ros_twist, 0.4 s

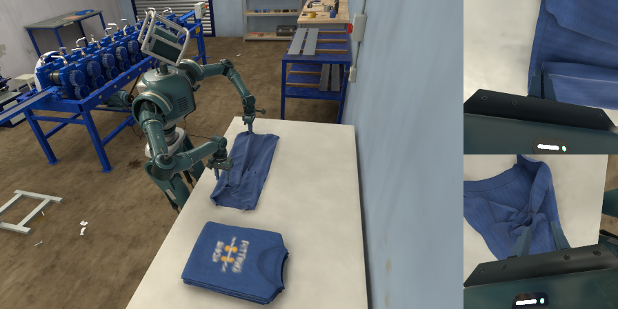R 348 -214 876, 0 -1 -100, -100 6 0, 40. L 373 305 835, 1 -1 -100, -2 -100 1, 3. Base. Camera 751 -1270 1817, -25 77 -58, 96 26 -7

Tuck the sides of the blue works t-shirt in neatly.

right_twist: {linear: {x: -0.003, y: 0.015, z: -0.105}, angular: {x: 0.00, y: 0.00, z: 0.11}}
right_gripper: {position: 0.040}
left_twist: {linear: {x: 0.000, y: 0.000, z: 0.000}, angular: {x: 0.00, y: 0.00, z: 0.00}}
left_gripper: {position: 0.000}
cmd_vel: {linear: {x: 0.000, y: 0.000}, angular: {z: 0.000}}
